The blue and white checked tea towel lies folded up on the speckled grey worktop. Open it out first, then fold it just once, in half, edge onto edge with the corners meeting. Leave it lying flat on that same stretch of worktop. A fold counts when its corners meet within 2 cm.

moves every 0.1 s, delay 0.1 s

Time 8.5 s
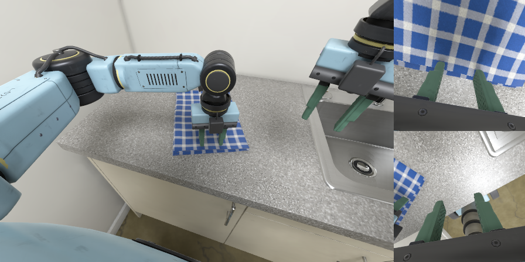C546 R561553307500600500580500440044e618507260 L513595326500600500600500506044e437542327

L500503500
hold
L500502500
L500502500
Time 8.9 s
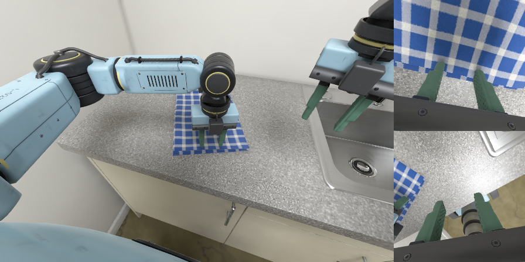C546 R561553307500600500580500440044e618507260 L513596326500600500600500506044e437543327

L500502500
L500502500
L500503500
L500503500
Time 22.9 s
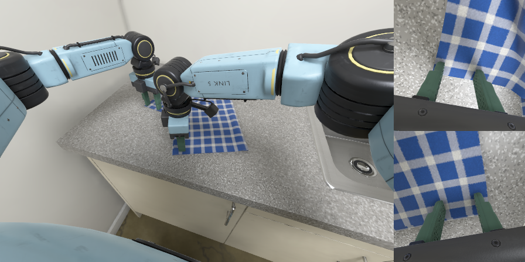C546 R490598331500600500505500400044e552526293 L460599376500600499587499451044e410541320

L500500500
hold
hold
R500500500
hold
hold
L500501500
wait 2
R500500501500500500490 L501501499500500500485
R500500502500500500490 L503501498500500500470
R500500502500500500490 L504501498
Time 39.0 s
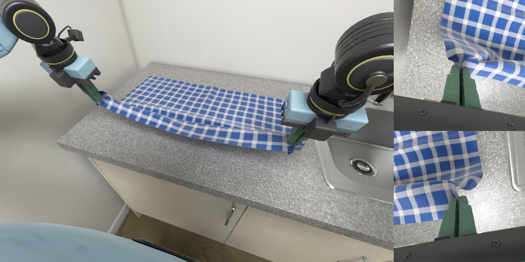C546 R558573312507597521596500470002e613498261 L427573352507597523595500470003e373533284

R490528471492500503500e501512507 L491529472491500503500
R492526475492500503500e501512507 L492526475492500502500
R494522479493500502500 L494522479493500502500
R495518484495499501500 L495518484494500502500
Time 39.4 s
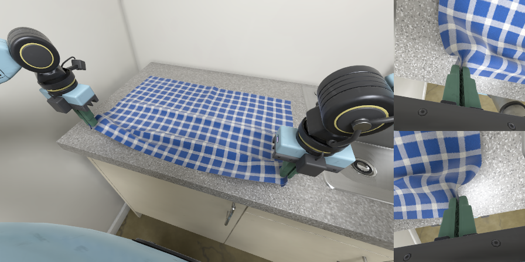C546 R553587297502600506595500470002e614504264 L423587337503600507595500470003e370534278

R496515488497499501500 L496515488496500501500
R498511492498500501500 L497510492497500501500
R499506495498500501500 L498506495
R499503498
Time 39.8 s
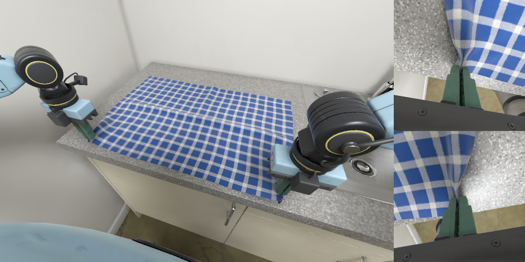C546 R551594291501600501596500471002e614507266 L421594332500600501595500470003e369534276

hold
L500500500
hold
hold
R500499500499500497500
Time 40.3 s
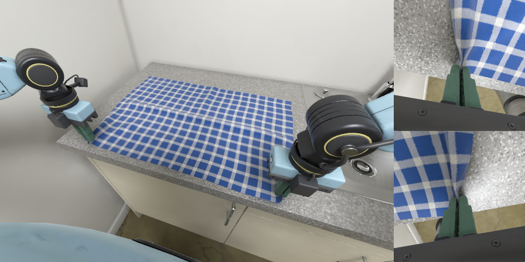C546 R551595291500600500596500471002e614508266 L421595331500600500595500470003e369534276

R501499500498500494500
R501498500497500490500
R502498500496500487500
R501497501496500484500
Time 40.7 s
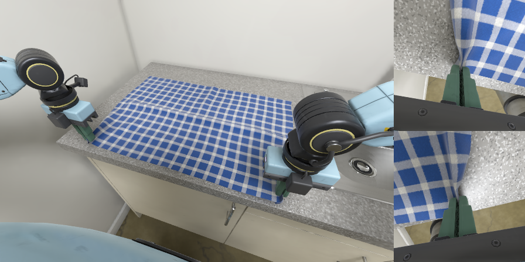C546 R552594291511599496595488471002e609506270 L421595331500600500595500470003e369534276

R501496501495500483500e466488519
R502496500495500483500
R502496500495500483500
R501496500495500483500
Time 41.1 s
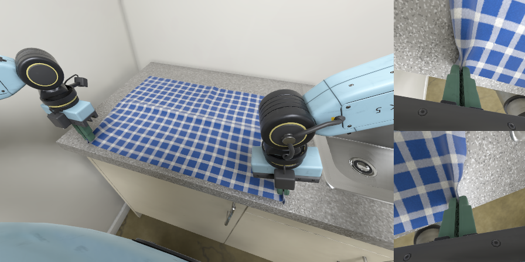C546 R552593291535593489589463472002e595502278 L421595331500600500595500470003e369534276

R501496500495500483500
R501495500495500484500
R501495500495500485500
R501497500496500488500
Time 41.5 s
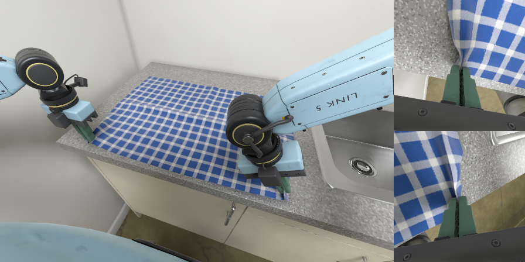C546 R553591291554582484578443475002e581502284 L421595331500600500595500470003e369534276

R501498500498500493500
R501499500499500497500
hold
hold
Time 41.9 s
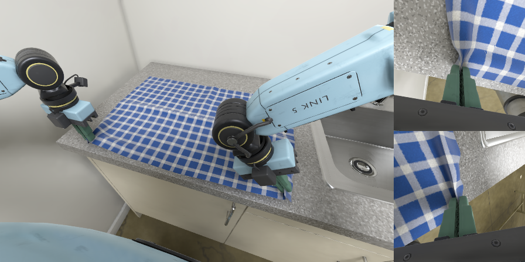C546 R553590291564574480571433478002e574504286 L421595331500600500595500470003e369534276

hold
R499504501501500501500 L500501500
R499508501501500503500 L501502500
R498511501502499505500 L501503500499499500500
R498512501503499508500e510501498 L501503500
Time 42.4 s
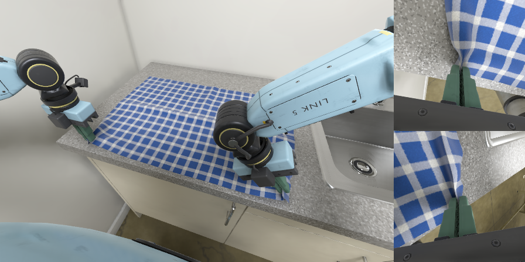C546 R553591291563576481572435477002e575504286 L421595331500600500595500470003e369534276

R498510501504500512500e519498494 L500503499
R498506501504500516500e530497490 L501503499
R498503501505500518500e536496486 L501503499
R499502501506500518500 L501503500
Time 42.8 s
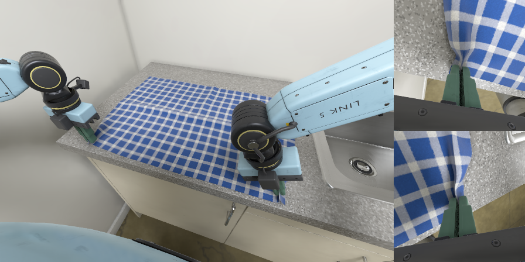C546 R552596292546588486584452475002e583505284 L421597331500600499596499471003e370534277

R498502501506500518500 L500503500
R498502500505500519500 L501502500
R499503500505500519500 L501502500
R500502500505500518500 L501502500
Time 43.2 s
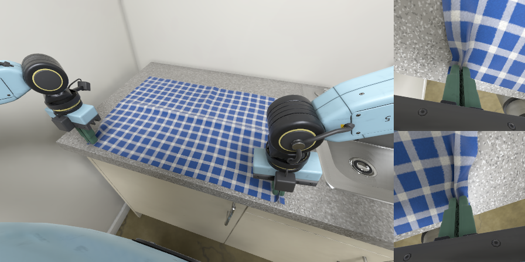C546 R551597292520598494594480471002e599505277 L422598331500600499596499471003e370534277

R499502500504500514500 L500502500
R499501500503500510500 L500502500
R499501500502500505500
R500500500501500502500
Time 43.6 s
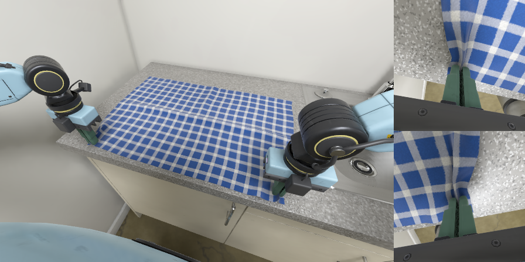C546 R551597292502600500596498471002e612509269 L422599331500600499596499471003e370535277

hold
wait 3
L500501500
L500502500
L500502500
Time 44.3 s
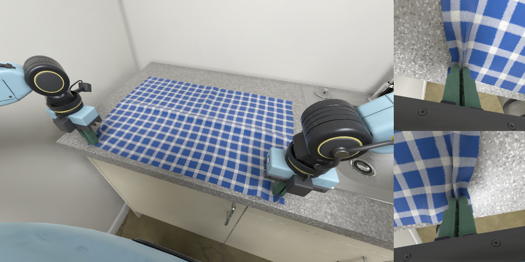C546 R551597292500600500596500471002e613509268 L422599331500600499596499471003e370535277

L500502500
L500500500
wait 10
R500501500
R500502500
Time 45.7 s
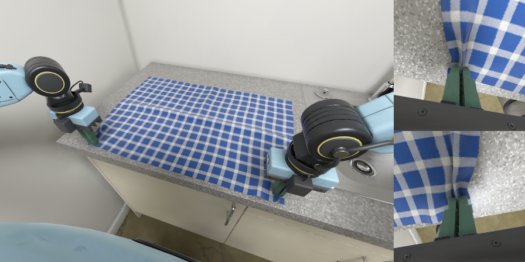C546 R551597292500600500596500471002e613509268 L422599331500600499596499471003e370535277

R500503500
R500503500
R500500500
hold
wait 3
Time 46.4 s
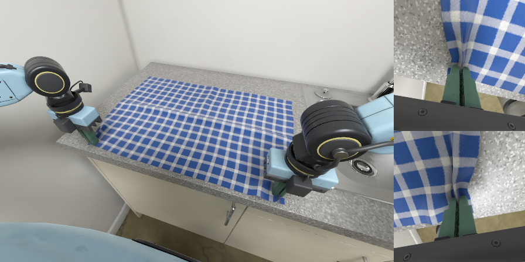C546 R551598292500600500596500471002e613509268 L422599331500600499596499471003e370535277

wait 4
R502501499500500500510 L497500501500500500508
R505501499500500500520 L495500502500500500519
R507500498 L494500502
R506500498500500500513 L494500502500500500511
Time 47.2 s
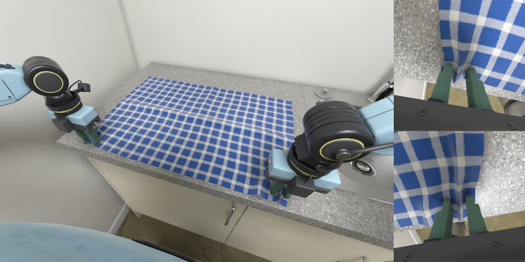C546 R552598292500600500596500471022e614510267 L420599331500600499596499471022e370535277

R506500498 L494500501
R506500498500500500511 L494500501500500500511
R506500498 L494500502
R506500498 L495500502
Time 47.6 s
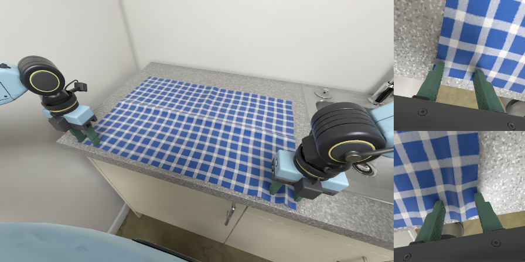C546 R555598291500600501596500471044e616510265 L418599332500600499596499471044e369534276

L497500501
hold
hold
hold
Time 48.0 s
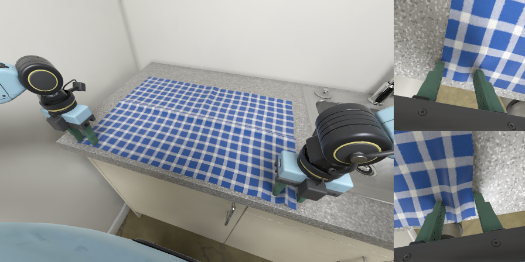C546 R556598291500600501596500471044e617510264 L417599332500600499596499471044e369534275

hold
R500497500 L500497500
R500494500 L500494500
R500490500 L500490500
R500487500 L500487500
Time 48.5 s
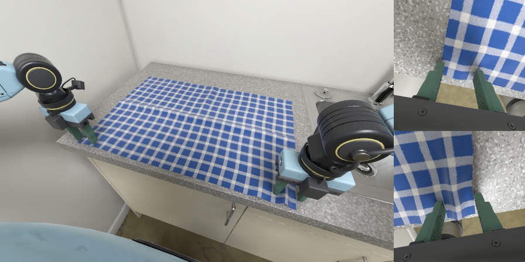C546 R556597291500600501596500471044e617509263 L417598332500600499596500471044e369534275

R500486500 L500486500
R500488500 L500488500
R500493500 L500493500
hold
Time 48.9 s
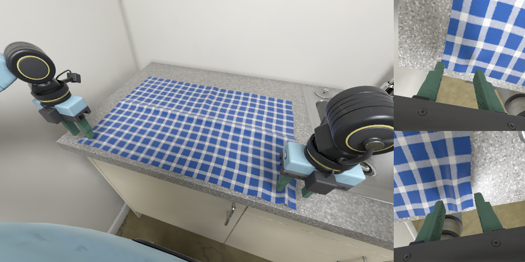C546 R556591291500600501596500471044e618507261 L417592332500600499596500471044e369533275

hold
hold
R497505498 L501505499
R493510497 L503510498
R490514497e491503512 L504514498
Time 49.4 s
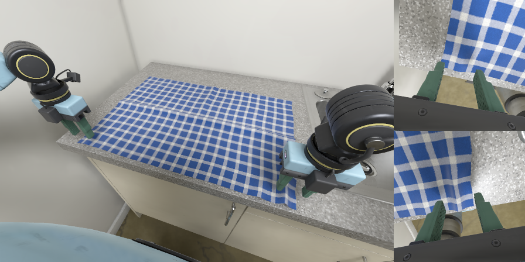C546 R556591290500600501596500471044e617507261 L417592332500600499596500471044e369533275

R490516496499500500500 L504516498
R493513497 L503513498
R497509499 L501509499501501500500
hold
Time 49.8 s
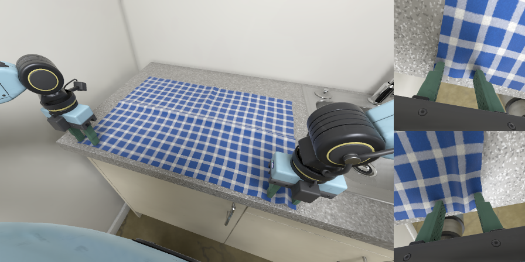C546 R552597289500600500596500471044e614509266 L418599331500600499596499471044e369534275

L500501500500500500500
hold
hold
hold
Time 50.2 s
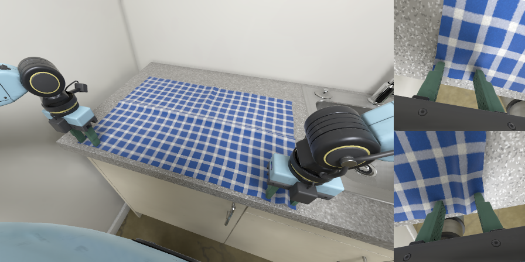C546 R552598289500600500596500471044e614510267 L418599331500600500596500470044e369534275

R501501500
hold
R500501500
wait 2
R498501501500500500490 L502501499500500500490
R496501501500500500490 L504501499500500500490
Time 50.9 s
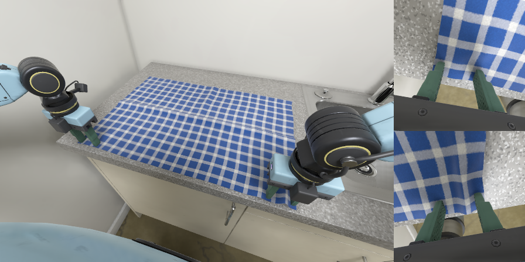C546 R552598289500600500596500471044e614510267 L418599331500600500596500470044e369534275

R495501501500500500490 L505501499500500500490
R495501502 L505501499500500500490
R495501502 L504501498500500500490
R496501502500500500490 L504501499499500500490
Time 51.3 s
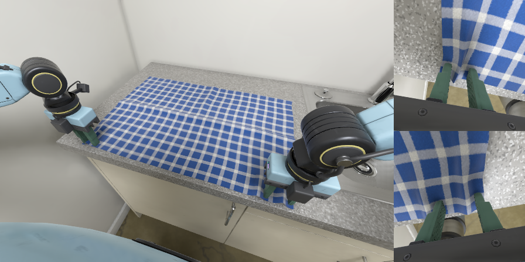C546 R550598289500600500596500471039e613510268 L420599331500600500596500471024e369534276

R497501501500500500490 L503501499499500500493
R499501501500500500490 L501501500500500500493
R500501500500500500490
R500501500500500500491 L500501500500500500495
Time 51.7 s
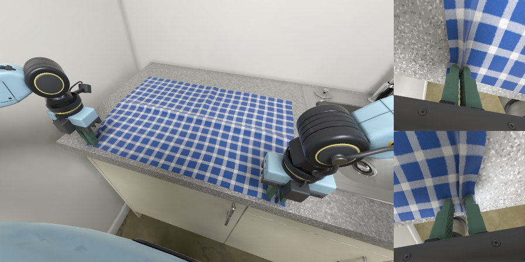C546 R549598290500600500596500471019e612510269 L421599330500600500596500471005e370534277

R499501500500500500493
R499501500500500500495
hold
hold
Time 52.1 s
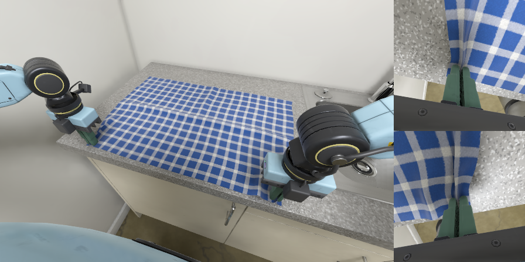C546 R549598290500600500596500471003e612510269 L421599330500600500596500471002e369534277

hold
R500498501 L500498500
R501495502501500500500 L500494501501500499500
R501489503 L500488502502500499500
R501483503502500499500 L501483502502500499500
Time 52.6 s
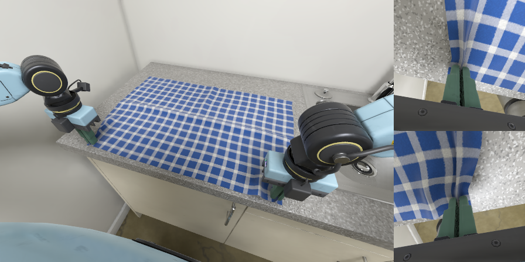C546 R549597290500600500596500471003e612509268 L421598330500600501596500471002e369534276

R502476504503500499500 L501477504503500499500
R502472505504500499500e501481488 L501472506504500499500
R503466506504500499500e500478486 L502465506505500498500
R503460508505500498500 L501460506505500498500
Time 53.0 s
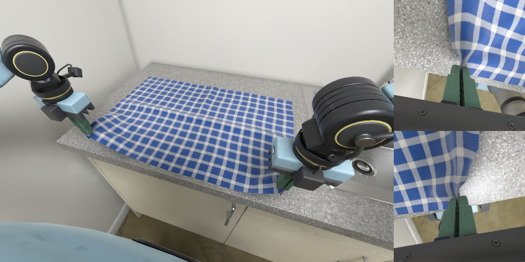C546 R550586292502600506596500471003e613503265 L422586333502600506596500471002e369533275

R504456509505500498500 L501456507506500498500
R504454509505500498500 L502454509506500498500
R504452510506500498500 L502452509506500498500
R504453509506500498500e498479481 L502452508506500498500
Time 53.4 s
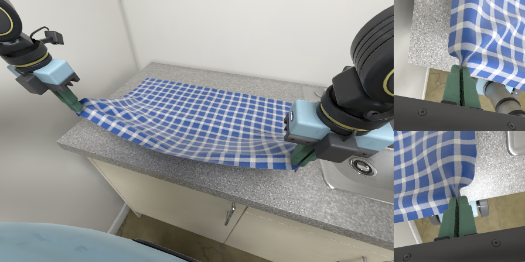C546 R552566296504599514596500471003e614494257 L422567336505599515596500471002e369532275

R504452509506500498500 L502451508507500498500
R504452509506500498500 L502452509507500498500
R505452510506500498500 L502452509507501498500
R505452510507500497500e494484486 L502452509508501498500
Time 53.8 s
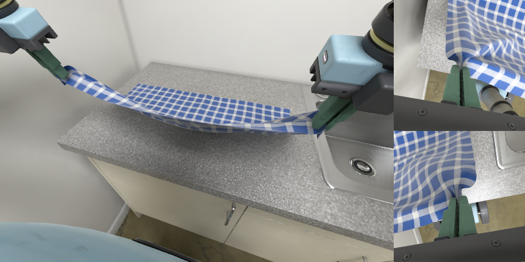C546 R553544300507597523596500471003e613486249 L423545340508596526596500471002e371530280

R504452509507500497500e492483486 L502452508508500497500e509488515
R503452508508500497500e492484488 L502452508508500497500
R503452508509501497500e493486489 L502451508509500497500
R504451509509501497500e492487489 L502452508510500497500
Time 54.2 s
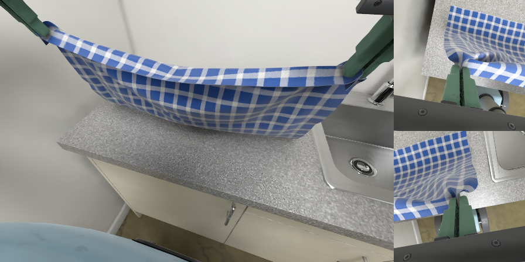C546 R555523303510594534596500471003e611480244 L424524344512592537595499470002e375525287

R503454508509500497500e491488490 L501454507511500497500
R502457507509500497500e491489491 L502457507510500497500
R503463506508500497500e492490493 L502463506509500497500
R503468506507500498500e493492494 L501468505508500498500
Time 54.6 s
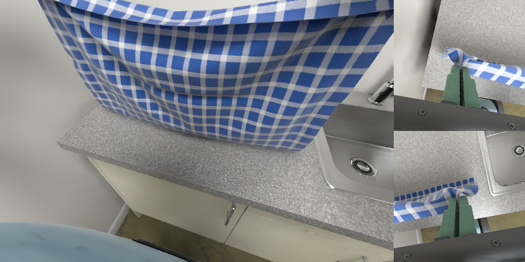C546 R556504307514588546596500471003e607474239 L425504347516585550595499470002e380519293

R501474505505500498500 L501474504507500498500
R501480503504500498500 L501480503505500498500
R501486502503500499500 L500486503503499499500e501491498
R501491501502500500500 L500491502502500500500e499493496
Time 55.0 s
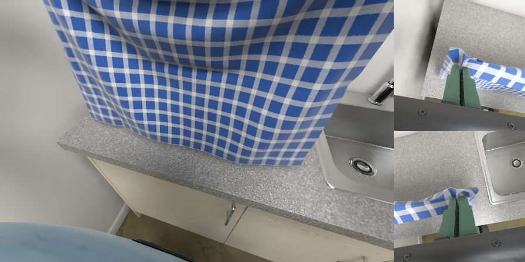C546 R557493308516584552596500471003e604471237 L425493348519580557595499470002e383514295

hold
L500499500501500499500
R500500501
L500500500500500500500
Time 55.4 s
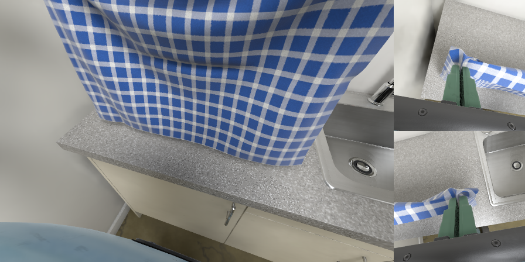C546 R557492308516583553596500471003e604471237 L425492349519579559595499470002e382512294

hold
hold
hold
hold
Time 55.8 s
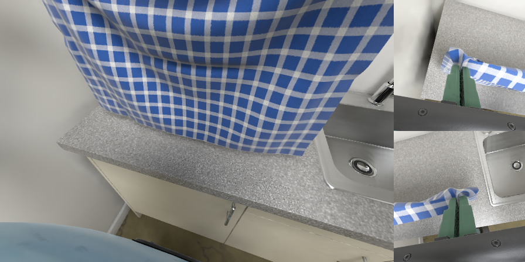C546 R557492309516583553596500471003e604471237 L425492349519579559595500470002e382512294

hold
hold
hold
hold
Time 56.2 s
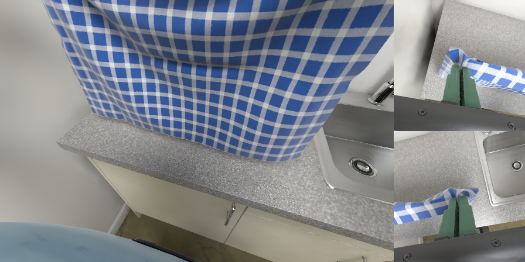C546 R557492309516583553596500471003e604471237 L425492349519579559595500470002e382512294

hold
hold
hold
hold
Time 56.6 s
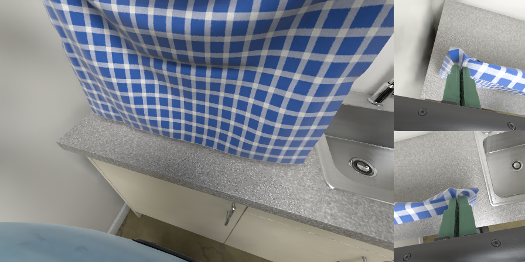C546 R557492309516583553596500471003e604471237 L425492349519579559595500470002e382512294

hold
hold
hold
hold
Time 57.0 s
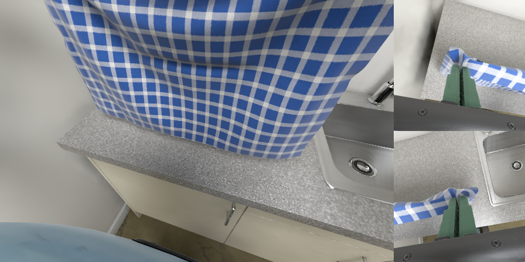C546 R557492309516583553596500471003e604471237 L425492349519579559595500470002e382512294

hold
hold
hold
hold
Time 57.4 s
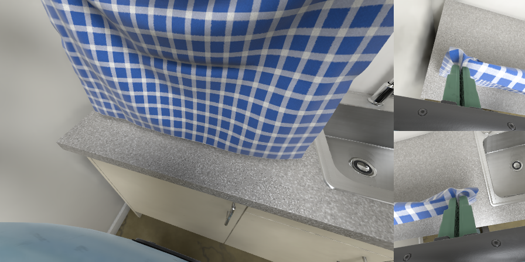C546 R557492309516583553596500471003e604471237 L425492349519579559595500470002e382512294

hold
hold
hold
hold
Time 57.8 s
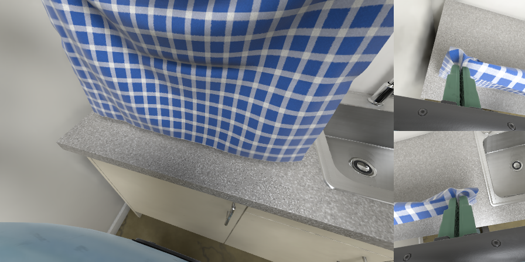C546 R557492309516583553596500471003e604471237 L425492349519579559595500470002e382512294

hold
hold
hold
hold
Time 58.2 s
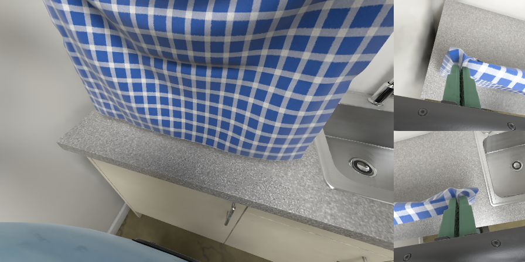C546 R557492309516583553596500471003e604471237 L425492349519579559595500470002e382512294

hold
hold
hold
hold
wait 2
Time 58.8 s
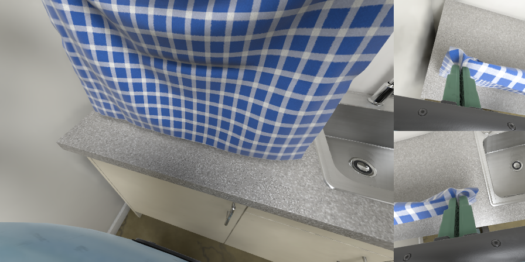C546 R557492309516583553596500471003e604471237 L425492349519579559595500470002e382512294

hold
R501500500 L499500500
R502500499 Le498498496
L499500501
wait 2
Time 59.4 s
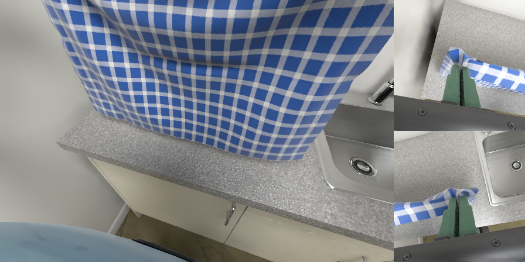C546 R557492308516583553596500471003e604471237 L425491349519579559595500470002e382511293

hold
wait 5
R501500502 L500500501
R502501504499500500500 L500501504
R503503507497500500500 L501503508
